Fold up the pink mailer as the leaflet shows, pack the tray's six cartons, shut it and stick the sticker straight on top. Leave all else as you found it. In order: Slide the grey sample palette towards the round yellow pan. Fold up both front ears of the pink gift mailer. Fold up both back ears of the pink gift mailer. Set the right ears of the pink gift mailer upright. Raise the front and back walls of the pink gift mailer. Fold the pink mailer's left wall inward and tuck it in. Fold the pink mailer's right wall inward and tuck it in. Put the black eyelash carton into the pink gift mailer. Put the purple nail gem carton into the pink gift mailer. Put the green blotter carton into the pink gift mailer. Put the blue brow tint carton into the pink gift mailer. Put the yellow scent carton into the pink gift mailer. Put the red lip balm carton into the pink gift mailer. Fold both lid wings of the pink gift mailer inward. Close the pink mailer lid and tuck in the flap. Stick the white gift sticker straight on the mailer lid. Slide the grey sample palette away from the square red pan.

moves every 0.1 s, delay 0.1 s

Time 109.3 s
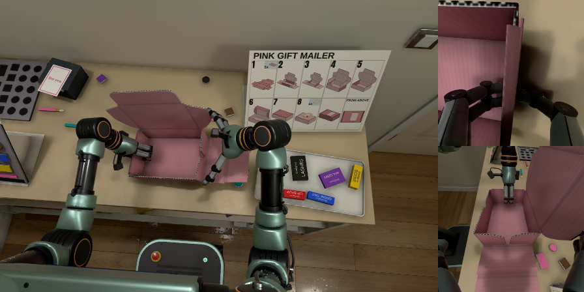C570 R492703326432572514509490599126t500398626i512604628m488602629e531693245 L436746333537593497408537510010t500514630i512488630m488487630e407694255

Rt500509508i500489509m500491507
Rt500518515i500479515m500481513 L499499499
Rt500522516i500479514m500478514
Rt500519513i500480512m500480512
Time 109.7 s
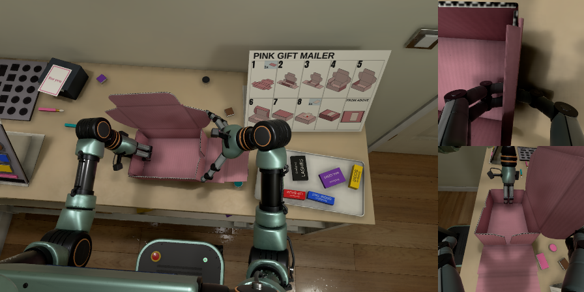C570 R492703326432572514509490599126t500410636i512593636m488590638e531693245 L435747333537593497408537510010t500514630i512488630m488487630e407694255

Ri500485508
Ri500489505 Lm500501500
Rt500502501i500491504
Rm500499500
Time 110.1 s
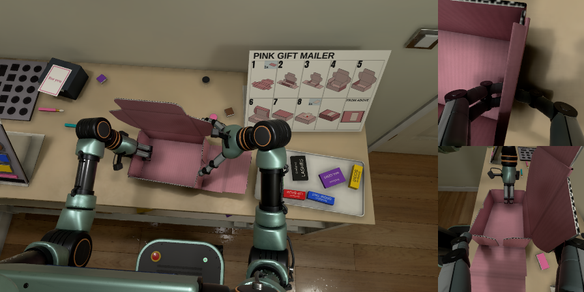C570 R492703326432572514509490599126t500425646i512575646m488575647e531693245 L435746333537593497408537510009t500513629i512488630m488487630e407694255

R510495499i500496502
R524490499
R537488498i500501500
R543490494i500503499
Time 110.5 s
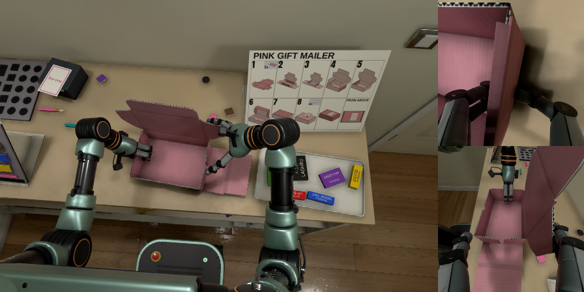C570 R499701326432572514509490599126t500425646i512571648m488574647e537691245 L435746333537593497408537510009t500513629i512487630m488486631e407694255

R531493494 Li500502499
R513496496i500502499
hold
hold
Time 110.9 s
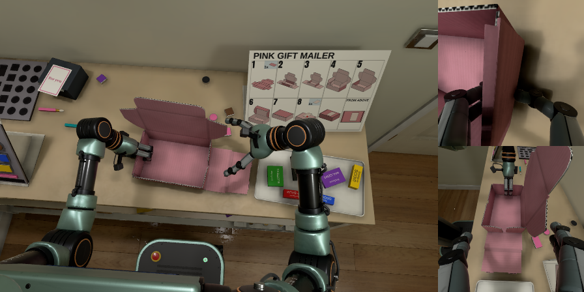C570 R510698324432572513509490599126t500425646i512573647m488574647e553685242 L436746333537593497408537510010t500513629i512487630m488486631e407694255

hold
hold
R484505484501505501500t500506500i500494500m500494500
R466512473501509502500t500512500i500488500m500488500
